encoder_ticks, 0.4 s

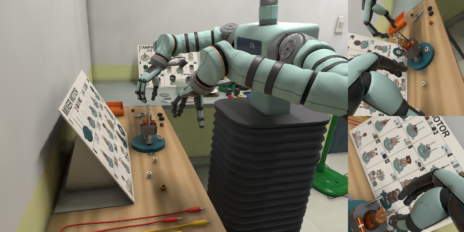R joints 81 35 -63 109 77 -94 89, 484 35 183, 1 1 -100, 88 48 1, 26, tips 13 20 105, 20 58 106, 6 58 105. L joints 27 81 -13 126 117 -74 4, 398 251 187, 0 0 -100, -47 88 0, 81, tips 13 10 103, 20 -88 105, 5 -88 105. Torso joints 230. Base. Camera 587 888 452, -21 -91 -36, -98 21 4
2973,2443,1326,3286,2925,982,3061,26,13,20,105,20,58,106,6,58,105,2353,2964,1902,3487,3382,1203,2089,81,13,10,103,20,-88,105,5,-88,105,230,0,0,2048

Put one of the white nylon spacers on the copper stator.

2946,2545,1354,3379,2959,997,3024,26,13,20,105,20,58,106,6,58,105,2387,2908,1829,3482,3263,1220,2174,54,13,-7,105,20,-73,105,5,-70,105,230,0,0,2048
